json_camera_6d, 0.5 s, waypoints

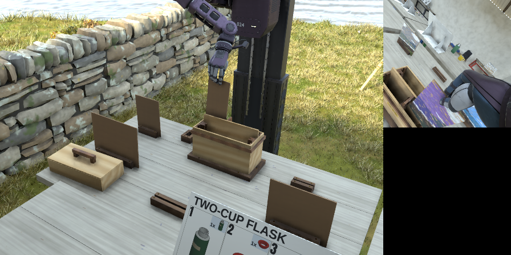R 110 -177 1471, -3 90 43, -37 39 -84, 0, tips 12 32 104, 15 45 106, 2 41 104, -10 39 101, -22 39 92. Base. Camera 893, 1 -87 -49
{"arm": {"position": [0.110, -0.177, 1.471], "rotation": [0.928, 0.186, -0.322, -0.371, 0.386, -0.845], "gripper": 0.000, "thumb": [0.012, 0.032, 0.104], "index": [0.015, 0.045, 0.106], "middle": [0.002, 0.041, 0.104], "ring": [-0.010, 0.039, 0.101], "little": [-0.022, 0.039, 0.092]}, "base": [0.000, 0.000, 0.000]}

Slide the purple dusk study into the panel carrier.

{"arm": {"position": [0.110, -0.177, 1.471], "rotation": [0.928, 0.186, -0.323, -0.371, 0.386, -0.845], "gripper": 0.000, "thumb": [0.013, 0.056, 0.093], "index": [0.016, 0.027, 0.098], "middle": [0.004, 0.036, 0.101], "ring": [-0.010, 0.038, 0.101], "little": [-0.023, 0.039, 0.092]}, "base": [0.000, 0.000, 0.000]}
